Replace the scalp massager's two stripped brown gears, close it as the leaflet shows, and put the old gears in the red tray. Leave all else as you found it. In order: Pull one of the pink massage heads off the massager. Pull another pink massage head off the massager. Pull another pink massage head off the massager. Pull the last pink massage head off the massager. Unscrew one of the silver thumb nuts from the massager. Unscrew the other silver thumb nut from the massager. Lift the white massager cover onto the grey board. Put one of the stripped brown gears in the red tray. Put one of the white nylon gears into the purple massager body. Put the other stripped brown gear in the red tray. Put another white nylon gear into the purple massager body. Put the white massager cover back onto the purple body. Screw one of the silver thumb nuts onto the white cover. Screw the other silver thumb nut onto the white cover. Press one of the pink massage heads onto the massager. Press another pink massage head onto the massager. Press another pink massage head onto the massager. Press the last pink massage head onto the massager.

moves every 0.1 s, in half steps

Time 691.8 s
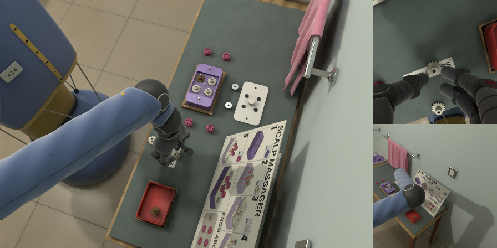C568 R478762334497600501430499428017t500479677i515519678m485519678e401636270

hold
R498500502
R499502504
R499506504
R499508504
R499510504
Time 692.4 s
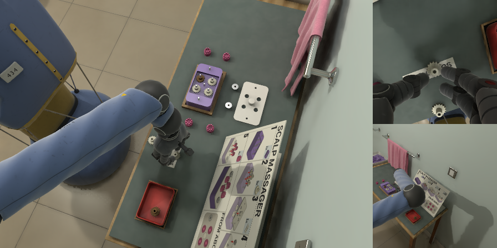C568 R478764334497600501430499428017t500479677i515519678m485519678e402637269

R499510504
R498510502
R498508502
R498506502e502504500
R498504502
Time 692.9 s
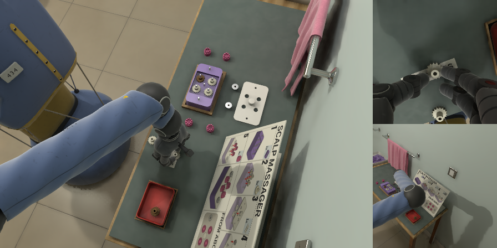C568 R478767335497600501430499428017t500479677i515519678m485519678e403639269

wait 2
R500498502
hold
Rt500504500i500495500m500496500
Rt500505500m500495500
Rt500505500i500495500m500495500
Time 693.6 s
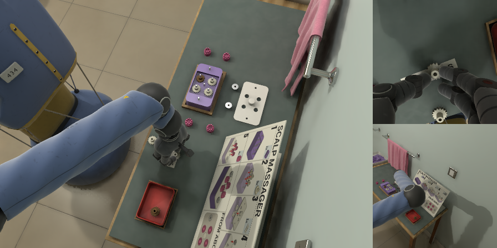C568 R478767335497600501430499428010t500483677i515515678m485515678e403639270

Rt500505500i500494500m500495500
Rt500505500i500494500m500495500
Rt500501500i500499500m500495500
Rt500499500i500500499m500495500
Rt500504498i500495498m500499499
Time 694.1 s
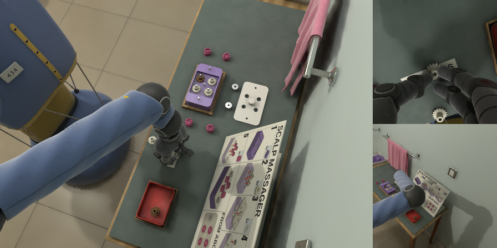C568 R478767335497600501430499428003t500485677i515513679m485508678e403639270

Rt500507497i500493497m500498498
Ri500494498
Rt500505498i500494498
Rt500503499
R498498502
R498494502
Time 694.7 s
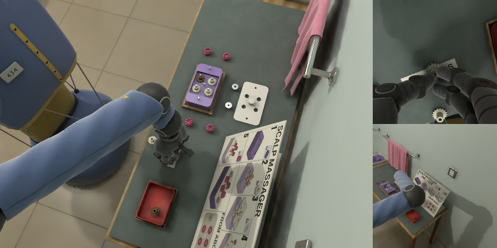C568 R478767335497600501430499428000t500488676i515512678m485507676e403639270

R498490502
R498488502
R498484502t500502499
R498480502
R498498502t500501500
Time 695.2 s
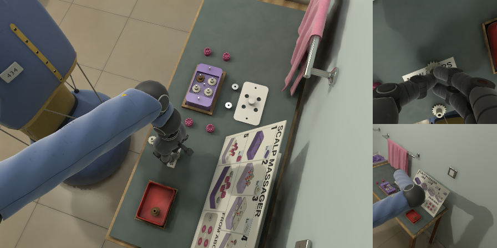C568 R477764335497600501430499428000t500491675i515507677m485507676e401637270

hold
hold
Rt500501500i500499500
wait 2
Rt500499500i500501500m500501500
Rt500493501i500507501m500507501
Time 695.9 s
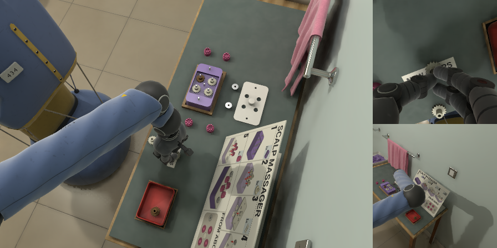C568 R477765335497600501430499428000t500492675i515507677m485507676e402638270

Rt500488501i500512501m500511501
Rt500489501i500512501m500511501
Rm500507501
hold
Ri500501500
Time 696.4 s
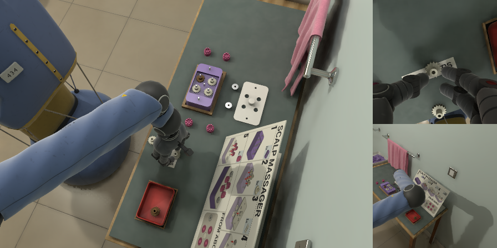C568 R477765335497600501430499428019t500479676i515520678m485519678e402638270

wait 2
R501500504500504500500t500501500i500499500m500499500
R501500504500508500500t500504499i500497499m500497499
R501502504500512500500t500501500i500499500m500499500
R501504506500518500500t500504499i500497499m500497499
R501506506500520500500t500499501i500500501m500501501
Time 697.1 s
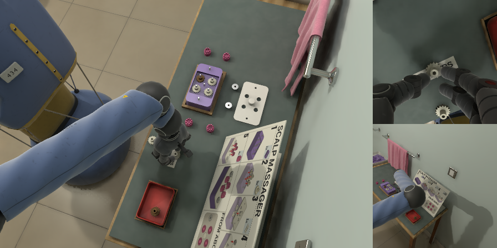C568 R478766335497600501424499435014t500481676i515518678m485518678e403639269

R501506504500518500500
R500506502
R498506502t500499500
R499504504
R499502504
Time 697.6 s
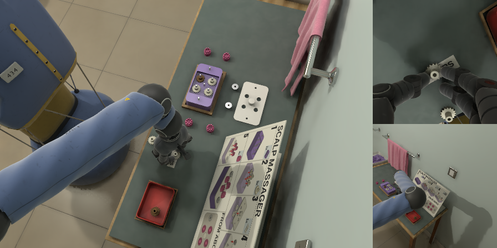C568 R478768335497600502419499441016t500480677i515519679m485519678e403642268

hold
hold
hold
Rt500505500i500494500m500494500
hold
Rt500505500i500493499m500494499
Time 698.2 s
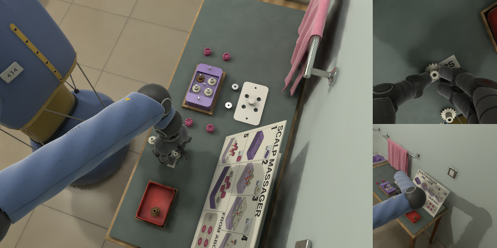C568 R478768335497600502419499441008t500484677i515515679m485514679e403642268

Rt500505500i500497499m500494499
Rt500500499i500498499m500494500
Rt500499499
Rt500503499i500496499m500500499
Rt500507498i500494498m500499498
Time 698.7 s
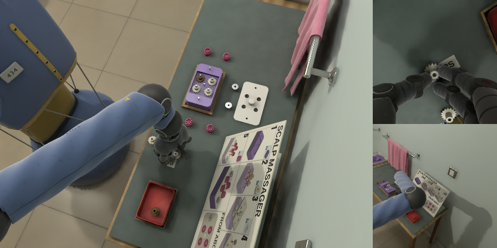C568 R478768335497600502419499441005t500484676i515514679m485508678e403642268

hold
hold
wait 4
R498496502
R498494502
R498492502
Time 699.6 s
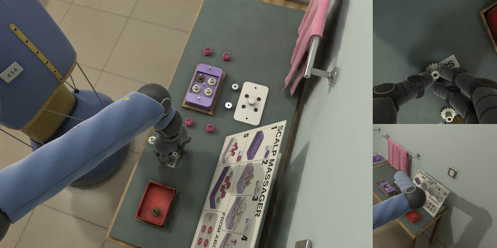C568 R478768335497600502419499441003t500486676i515515679m485508676e403642268

R500490502
R500490502
R498490502
R498490502
hold
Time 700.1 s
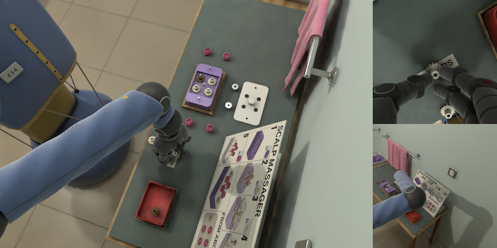C568 R478766335497600502419499441003t500486676i515515679m485508676e403641268

hold
hold
hold
R498492502
R498484502
R498474502
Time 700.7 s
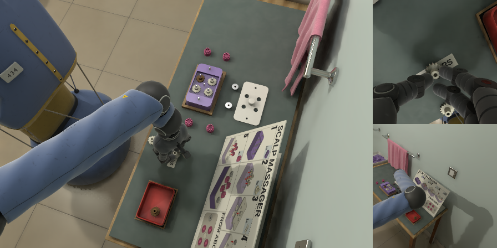C568 R478764335497600502419499441003t500486676i515515679m485508676e402640268

R498466502
R501454506e490472510
R505446513
R514450536498500500500
R522462555497498503500
